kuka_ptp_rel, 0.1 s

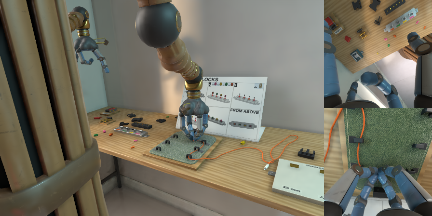R joints 5 4 -6 68 1 -77 -36, 515 -236 31, -8 1 -100, 80 59 -6, 5, tips 0 -13 177, 11 0 177, 0 12 177, -12 -1 177. L joints 8 9 4 106 -1 -115 78, 578 341 344, 0 0 -100, 0 -100 0, 195, tips 0 110 179, 144 0 159, 0 -110 179, 26 0 114. Torso joints 725. Base. Camera -325 -431 419, 89 36 -27, 36 -93 -8

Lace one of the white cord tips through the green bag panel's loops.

R: PTP_REL {A1 0.00, A2 -0.02, A3 0.04, A4 0.11, A5 0.01, A6 -0.12, A7 0.33}
R: GRIP(0.0)
